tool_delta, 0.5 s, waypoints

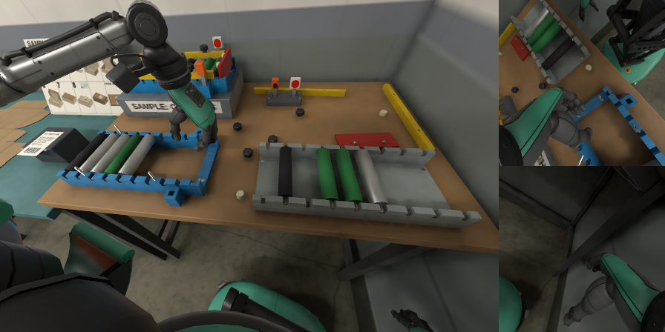R 327 644 -60, 0 100 0, 40 0 92, 96, tips 15 -12 123, 21 106 124, 4 106 125, -13 107 122, -28 104 102. L -164 282 315, -50 86 8, -85 -51 13, 34, tips 15 -22 124, 21 -71 125, 4 -71 125, -12 -72 121, -28 -74 109. Base. Head 24 42. Camera 1248, -5 77 63, 100 7 0

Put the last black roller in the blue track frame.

R500500501500500500500t500500500i500500500m500500500r500500500 L507339401509502498501t500499500i500501500m500500500r500500500l500500500 B500500500 E499500
